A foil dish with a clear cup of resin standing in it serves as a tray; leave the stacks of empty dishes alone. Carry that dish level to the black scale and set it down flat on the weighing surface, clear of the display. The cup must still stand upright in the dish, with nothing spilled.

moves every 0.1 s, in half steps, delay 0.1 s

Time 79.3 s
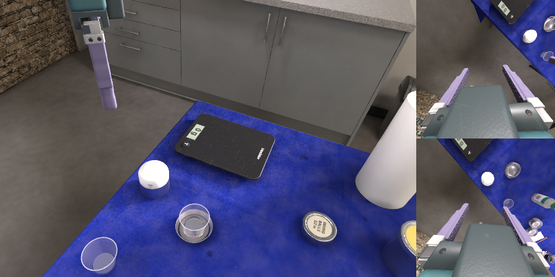C543 R463563337500600500535500406080e429517295 L443552393500600500535500406080e418512438

hold
R505502496501502498500
R517504490500504497500e503490490
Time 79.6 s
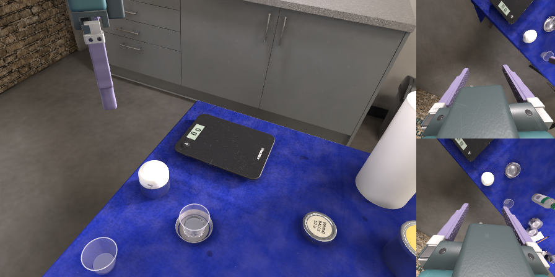C543 R463563337501600500534500406080e429517295 L443552393500600500535500406080e418512438

R534508480500510490500e504480481
R552514471502518484500
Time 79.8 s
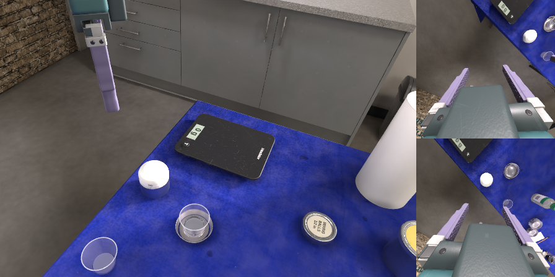C543 R466564335503600500532499405080e430515294 L443552393500600500535500406080e418512438

R562518465502524480500
R569518465502528477500
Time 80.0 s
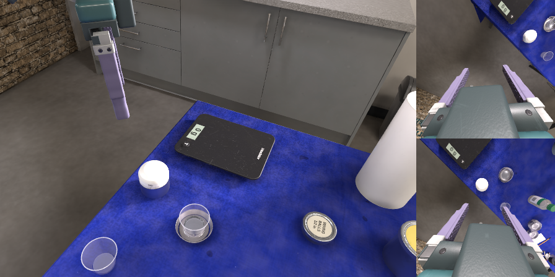C543 R472566332509600501525498403080e429514292 L443552393500600500535500406080e418512438

R566518469501528474500
R562518468502530472500
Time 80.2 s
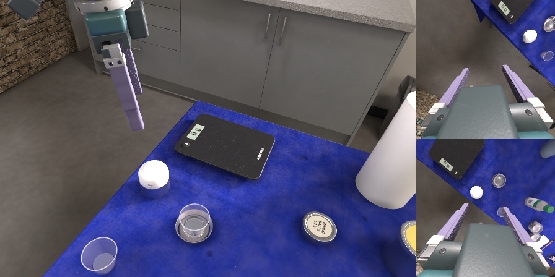C543 R478567329517599500515497401080e428514292 L443552393500600500535500406080e418512438

R560518467502530472500
R560516464501528474500
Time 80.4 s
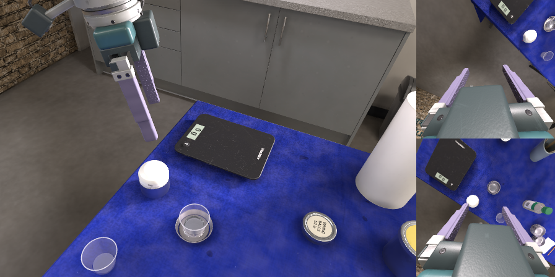C543 R484569326525597499505497400080e426515292 L443552393500600500535500406080e418512438

R563516464501528474500
R567518461502526477500
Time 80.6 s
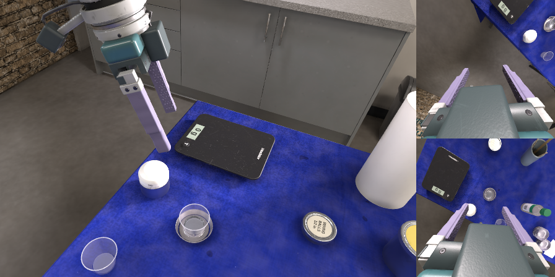C543 R492571322535594496493498400080e425516292 L443552393500600500535500406080e418512438

R559516466501522481500
R543510474502514487500
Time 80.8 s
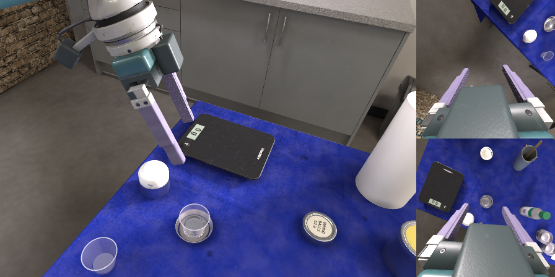C543 R497573318540592494486499401080e425517294 L443552393500600500535500406080e418512438

R525504486500508493500
hold
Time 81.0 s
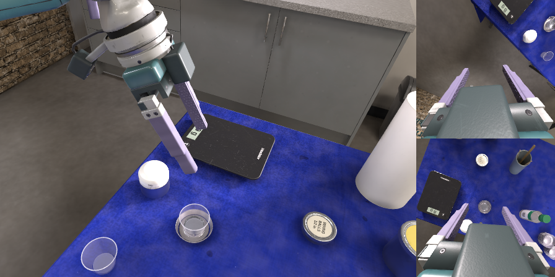C543 R499573317541591493484500401080e426518294 L443552393500600500535500406080e418512438

hold
hold
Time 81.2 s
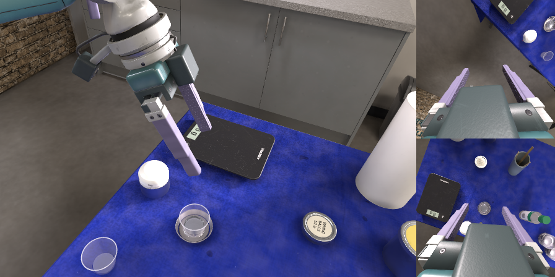C543 R499573317541591493484500401080e426518294 L443552393500600500535500406080e418512438

hold
R500508500e500506497 L500508500e500508500
R500520500e500518497 L500520500e500520500
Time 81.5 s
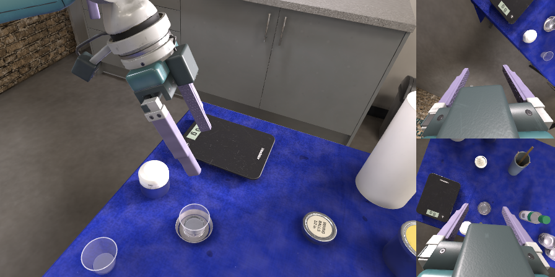C543 R499574317541591493484500401080e426518294 L443553393500600500535500406080e418512438

R498536499e500534497 L500536500e500536500
R500548500e498544499 L500548500e500546500
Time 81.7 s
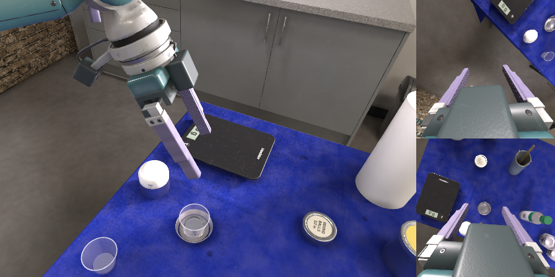C543 R499578317541591493484500401080e426521294 L443557393500600500535500406080e418515438

R500558500e497552500 L500558500e497552500
R500556500e498552503 L500558500e497552500
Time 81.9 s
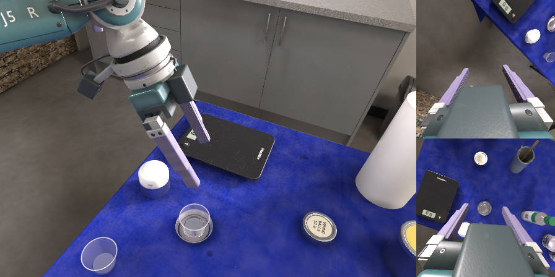C543 R499583317541591493484500401080e426526294 L443563393500600500535500406080e418520438

R500552500e497550500 L500552500e497550500
R500548500e498546499 L500546500e500548500
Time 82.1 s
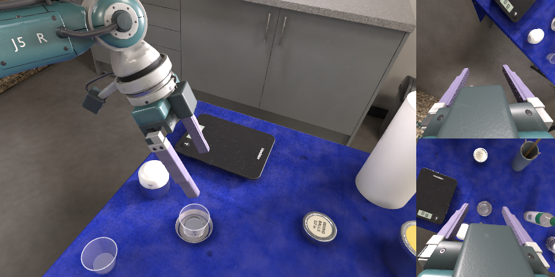C543 R499587317541591493484500401080e426531295 L443567393500600500535500406080e417525438

R500546500e498546499 L500544500e500546500
R500546500e498546499 L500546500e500546500
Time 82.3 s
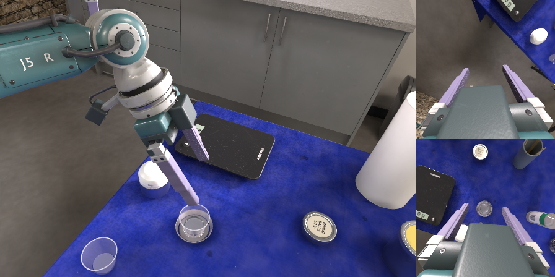C543 R499592317541591493484500401080e426535294 L443571393500600500535500406080e417530438

R500546500e498546499 L500546500e500546500
R500548500e498546499 L500548500e500546500
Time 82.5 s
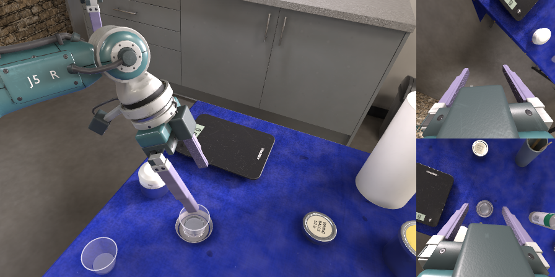C543 R499597317541591493484500401080e426540294 L443577393500600500535500406080e417534438

R500544500e498546499 L500544500e500546500
R500546500e498546499 L500546500e500546500
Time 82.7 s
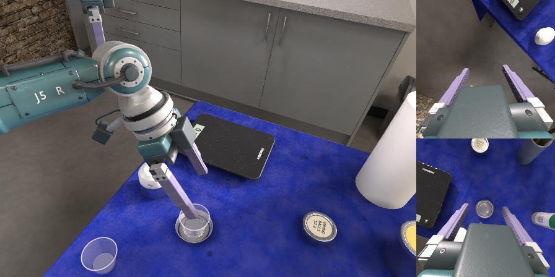C543 R499602317541591493484500401080e426544295 L443581393500600500535500406080e417539438

R500544500e498546499 L500544500e500546500
R500544500e498546499 L500544500e502544501
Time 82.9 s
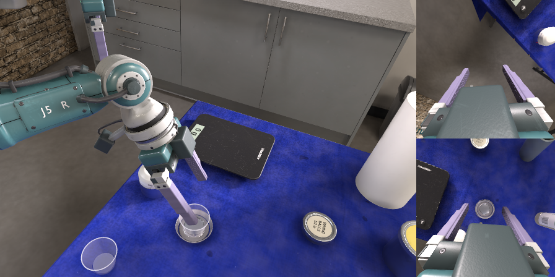C543 R499605317541591493484500401080e426549294 L443585393500600500535500406080e417543438

R502536501e500544497 L500536500e503542500
R499524502e501534496 L500524500e503532500
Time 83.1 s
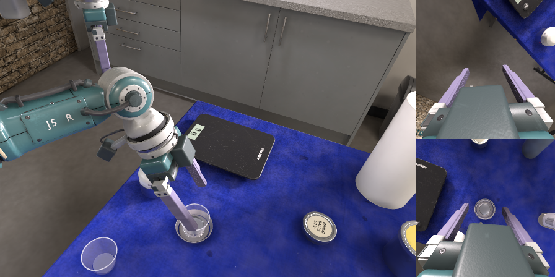C543 R499610317541591493484500401080e426553294 L443589393500600500535500406080e418547438

R500510500 L500510500
hold
